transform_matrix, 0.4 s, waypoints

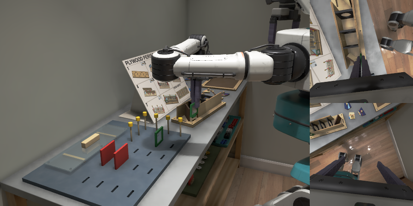R 336 -163 295, 0 0 -100, 0 -100 0, 128. L 411 242 85, 0 0 -100, -91 -41 0, 5. Base. Camera -465 907 483, 83 -45 -34, -48 -88 -2
right matrix: 1.000 0.000 0.000 0.336 0.000 -1.000 0.002 -0.163 0.000 -0.002 -1.000 0.295; gripper: 0.128
left matrix: 0.406 -0.914 0.000 0.411 -0.914 -0.406 0.004 0.242 -0.003 -0.002 -1.000 0.085; gripper: 0.005
base: 0.000 0.000 0.000

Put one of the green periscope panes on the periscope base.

left matrix: 0.406 -0.914 0.000 0.412 -0.914 -0.406 0.004 0.241 -0.003 -0.002 -1.000 0.064; gripper: 0.000
